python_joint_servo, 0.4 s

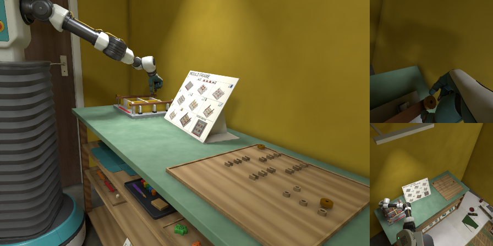R joints -5 64 72 55 -42 18, 386 -688 875, -1 0 -100, 88 -48 -1, 20, tips 15 22 124, 15 72 125, 6 44 74, -10 40 66, -21 39 59. Torso joints 395. Base. Camera -1259 -631 1126, 95 -16 -27, -16 -99 5
arm.servo_j([-0.080, 1.120, 1.261, 0.965, -0.727, 0.316])
arm.gripper.move(0.020)
arm.move_thumb(0.015, 0.022, 0.124)
arm.move_index(0.015, 0.072, 0.125)
arm.move_middle(0.006, 0.044, 0.074)
arm.move_ring(-0.010, 0.040, 0.066)
arm.move_little(-0.021, 0.039, 0.059)
torso.move(0.395)
base.move(0.000, 0.000, 0.000)

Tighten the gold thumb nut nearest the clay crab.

arm.servo_j([0.156, 1.110, 0.997, 1.457, -0.890, -0.617])
arm.gripper.move(0.021)
base.move(0.000, 0.000, -0.001)
